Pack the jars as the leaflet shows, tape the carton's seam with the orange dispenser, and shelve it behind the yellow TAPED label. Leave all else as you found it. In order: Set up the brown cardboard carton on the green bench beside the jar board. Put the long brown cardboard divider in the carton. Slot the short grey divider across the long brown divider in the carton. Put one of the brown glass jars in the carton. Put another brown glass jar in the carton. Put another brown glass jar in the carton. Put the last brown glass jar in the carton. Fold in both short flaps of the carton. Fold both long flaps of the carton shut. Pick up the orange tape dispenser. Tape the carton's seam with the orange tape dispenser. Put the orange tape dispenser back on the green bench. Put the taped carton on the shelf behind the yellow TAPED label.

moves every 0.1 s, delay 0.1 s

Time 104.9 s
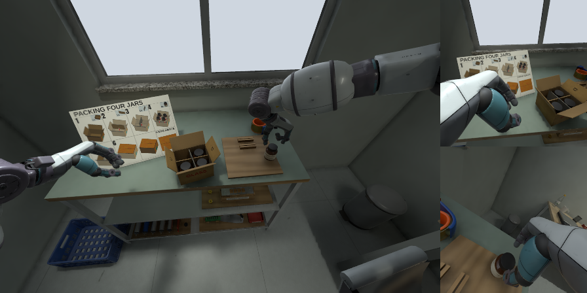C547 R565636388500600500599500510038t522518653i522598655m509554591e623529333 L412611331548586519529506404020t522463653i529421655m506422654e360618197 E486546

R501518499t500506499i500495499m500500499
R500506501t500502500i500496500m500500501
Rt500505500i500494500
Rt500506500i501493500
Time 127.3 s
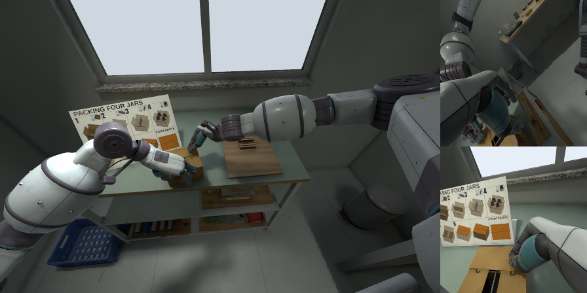C547 R467635377439576477477511597000t520550653i525564655m509555579e612554340 L462630334504598519400504500041t522472653i530411655m506410654e367616248 E486546

L488496534t500495499i500504499m500502500
L488497534t499500500i500499500
L488500533t500501500
L489503531i500498501
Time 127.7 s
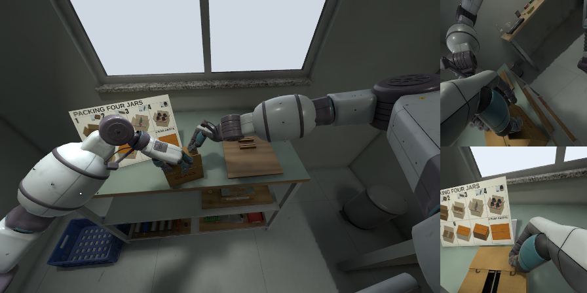C547 R467635377439575477477511597000t520550653i525564655m509555579e612554340 L457629347504598519400504500037t522470653i530413654m506412654e369614256 E486546

L492506525t500503500
L495509518t500501500
L496511510
L498509505
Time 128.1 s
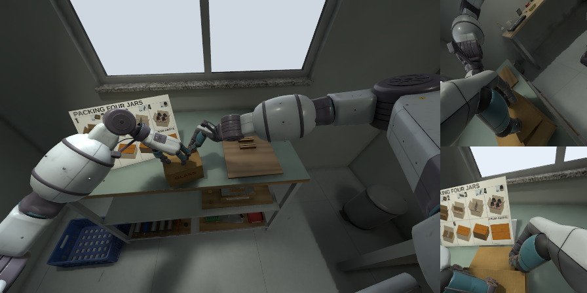C547 R467635377439575476477511597000t520550653i525564655m509555579e612554340 L453632357504598519400504500040t522473653i530412655m506412654e372614259 E486546

L499505501
hold
L500500500
hold
